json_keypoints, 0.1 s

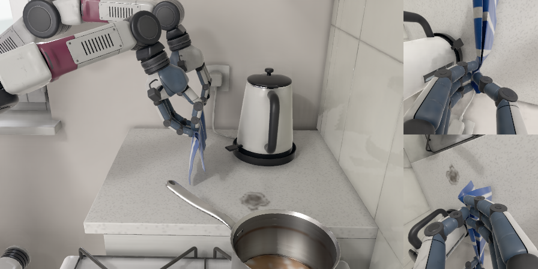R 796 -7 1071, 44 -4 -90, -90 9 -44, 0, tips 0 -12 145, 23 -3 145, 0 5 148, -23 -3 145. L 817 174 1073, 34 -3 -94, -94 10 -34, 0, tips 0 13 145, 23 3 145, 0 -5 149, -23 -1 146. Camera 843 -807 1416, -2 91 -41, 100 2 0
{"right": {"points": [744.0, -2.7, 1179.0, 805.2, -8.2, 1075.5, 787.3, -6.5, 1066.7], "thumb": [0.0, -11.5, 144.6], "index": [23.0, -2.5, 145.4], "middle": [0.0, 5.4, 147.9], "ring": [-23.0, -2.7, 145.1]}, "left": {"points": [776.4, 178.5, 1185.5, 807.5, 175.3, 1069.2, 826.6, 173.4, 1076.2], "thumb": [0.0, 12.7, 144.9], "index": [23.0, 3.0, 145.0], "middle": [0.0, -5.4, 148.5], "ring": [-23.0, -0.6, 145.5]}}

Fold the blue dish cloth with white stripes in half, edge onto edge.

{"right": {"points": [743.6, -2.7, 1179.4, 804.8, -8.2, 1075.9, 786.9, -6.5, 1067.1], "thumb": [0.0, -5.8, 142.1], "index": [23.0, -1.9, 144.7], "middle": [0.0, -1.4, 144.8], "ring": [-23.0, -3.0, 144.9]}, "left": {"points": [776.2, 178.6, 1185.9, 807.3, 175.4, 1069.6, 826.5, 173.4, 1076.6], "thumb": [0.0, 6.5, 142.7], "index": [23.0, 3.4, 145.3], "middle": [0.0, 2.1, 145.5], "ring": [-23.0, -1.2, 146.3]}}
